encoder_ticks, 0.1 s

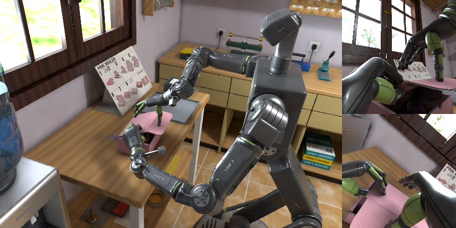R joints 90 14 -99 106 34 -81 98, 513 46 982, 25 7 -97, 97 5 25, 96, tips 14 -10 123, 21 104 125, 4 104 125, -13 104 121, -28 103 103. L joints 27 36 -39 80 -19 38 97, 534 88 946, 19 -92 -34, -60 17 -79, 2, tips 12 -36 124, 22 -52 124, 4 -56 124, -13 -58 122, -27 -60 108. Torso joints 438. Base. Camera 141 1022 1644, 22 -83 -52, -96 -29 5
3066,2213,920,3256,2440,1126,3167,96,14,-10,123,21,104,125,4,104,125,-13,104,121,-28,103,103,2354,2456,1603,2964,1829,2484,3149,2,12,-36,124,22,-52,124,4,-56,124,-13,-58,122,-27,-60,108,438,0,0,2048

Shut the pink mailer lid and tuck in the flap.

3063,2211,920,3241,2451,1134,3154,95,12,-5,124,21,103,125,4,105,125,-13,104,121,-28,103,103,2355,2460,1600,2968,1830,2481,3156,0,23,-70,107,21,-47,122,4,-48,121,-12,-50,120,-27,-60,108,438,0,0,2048
